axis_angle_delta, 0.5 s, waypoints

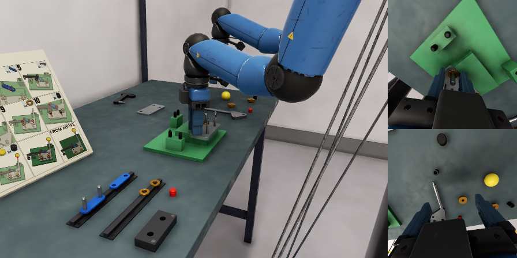R 508 -400 121, 0 0 -100, 0 -100 0, 94. L 429 -16 58, 0 0 -100, 64 -77 0, 32. Base. Camera 99 723 379, 38 -85 -37, -91 -42 3

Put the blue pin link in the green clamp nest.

right position: 0.0 0.0 0.0
left position: 0.1 0.3 3.5; rotation: -0.02 -0.02 1.00 1.0; gripper: 3.7
